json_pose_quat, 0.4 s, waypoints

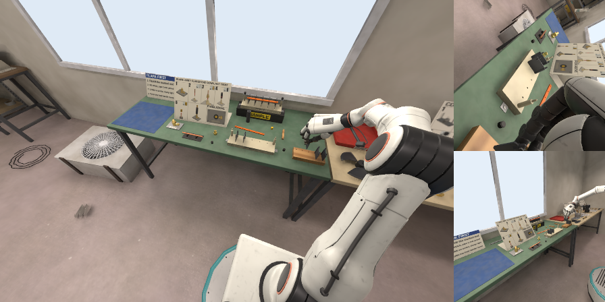R 731 -39 143, 36 2 -93, -5 100 1, 0, tips 21 56 176, 33 75 178, 9 76 178, -14 58 84, -30 58 76. Base. Head 20 48. Camera 16 182 719, 63 23 -75, 34 -94 0
{"arm": {"position": [0.731, -0.039, 0.143], "rotation": [0.184, -0.022, 0.983, 0.008], "gripper": 0.000, "thumb": [0.021, 0.056, 0.176], "index": [0.033, 0.075, 0.178], "middle": [0.009, 0.076, 0.178], "ring": [-0.014, 0.058, 0.084], "little": [-0.030, 0.058, 0.076]}, "base": [0.000, 0.000, 0.000], "head": [0.347, 0.839]}

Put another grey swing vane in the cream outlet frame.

{"arm": {"position": [0.726, 0.054, 0.169], "rotation": [0.182, -0.019, 0.983, 0.021], "thumb": [0.023, 0.071, 0.172], "index": [0.032, 0.068, 0.176], "middle": [0.009, 0.070, 0.175], "ring": [-0.014, 0.060, 0.080], "little": [-0.031, 0.059, 0.072]}, "head": [0.344, 0.839]}
